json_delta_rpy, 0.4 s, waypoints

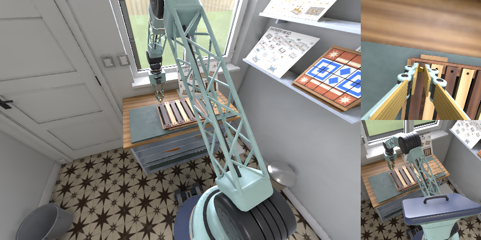R 909 86 110, 0 1 -100, 0 -100 -1, 14. Camera 55 185 749, 64 -21 -74, -32 -95 0

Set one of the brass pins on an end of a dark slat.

{"arm": {"position": {"x": -4.8, "y": 0.4, "z": -13.4}, "rotation": {"roll": -0.1, "pitch": -0.1, "yaw": 0.0}, "grip": 0.00}}
